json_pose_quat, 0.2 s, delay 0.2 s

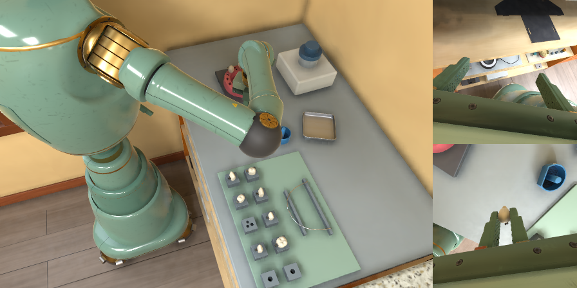R 345 -370 1001, 1 -3 -100, 28 -96 3, 18. L 267 32 804, 32 -69 -65, -86 -51 11, 110. Base. Camera -229 -713 1787, 42 36 -83, 64 -77 -1
{"right": {"position": [0.345, -0.370, 1.001], "rotation": [0.014, 0.990, 0.140, 0.003], "gripper": 0.018}, "left": {"position": [0.267, 0.032, 0.804], "rotation": [0.249, 0.800, -0.431, 0.336], "gripper": 0.110}, "base": [0.000, 0.000, 0.000]}

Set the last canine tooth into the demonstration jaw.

{"right": {"position": [0.408, -0.298, 0.996], "rotation": [0.015, 0.983, 0.181, 0.004], "gripper": 0.000}}
